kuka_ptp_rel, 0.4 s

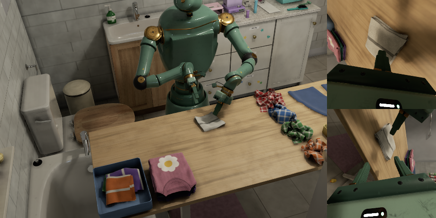R joints 66 32 -89 133 38 -124 49, 483 -92 57, 86 1 -52, 51 -13 85, 70. L joints 74 13 -61 73 89 -74 -91, 632 -36 50, 25 -58 -78, -26 73 -63, 0. Torso joints 236. Base. Camera 1988 -617 1243, -77 16 -62, 26 96 -7

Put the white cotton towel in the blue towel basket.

R: PTP_REL {A1 -0.09, A2 -2.58, A3 -9.22, A4 -7.07, A5 -12.19, A6 5.52, A7 -2.45}
L: PTP_REL {A1 0.28, A2 -1.46, A3 -0.34, A4 -2.57, A5 -0.33, A6 0.08, A7 -1.05}
L: GRIP(1.8)
